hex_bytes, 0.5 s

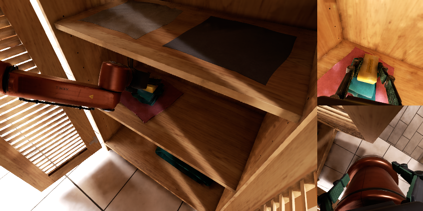R -57 530 -134, 0 100 0, 17 0 -99, 138. L -41 470 599, 35 62 70, 89 0 -45, 55. Camera 550, -1 73 69, 100 2 0

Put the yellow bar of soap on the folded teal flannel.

80080080080080080000076D826839800800800AAD
